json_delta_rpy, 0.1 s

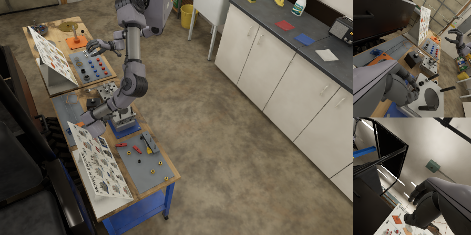R 412 -2 217, 64 69 -33, 11 34 93, 30, tips 15 24 125, 22 69 125, 5 70 125, -13 69 122, -33 70 109. L 132 403 144, -40 -78 -49, -89 21 40, 0, tips 14 -36 124, 21 -58 126, 5 -44 66, -12 -42 59, -27 -38 54. Base. Camera -319 1189 1256, 6 -62 -78, -97 -21 9

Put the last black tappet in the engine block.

{"right": {"grip": 0.32}, "left": {"position": {"x": -0.9, "y": -5.8, "z": -3.6}, "rotation": {"roll": -1.1, "pitch": -2.0, "yaw": -0.6}}}
